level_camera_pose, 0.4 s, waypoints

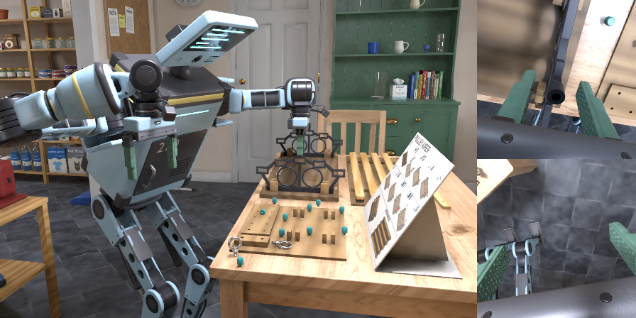R -199 243 939, 0 100 0, -59 0 -80, 110. L 214 325 1472, 0 100 0, -23 0 -97, 46. Base. Camera 1250, 0 23 97, 100 2 0
R450561485500600500441500420110 L554581618500600500477500403046 B500500500

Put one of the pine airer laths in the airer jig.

L554570618500600500477500403046
